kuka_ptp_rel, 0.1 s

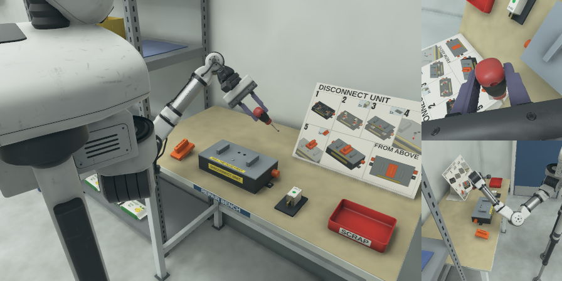R joints -69 65 46 97 -101 -98 -81, 740 151 235, 34 -67 -66, -69 30 -66, 32. Torso joints 652. Base. Camera 100 -541 649, 47 74 -48, 83 -55 -3

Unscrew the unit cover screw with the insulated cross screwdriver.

PTP_REL {A1 -2.25, A2 -0.38, A3 -1.02, A4 1.28, A5 -1.61, A6 0.08, A7 -10.00}
GRIP(0.9)
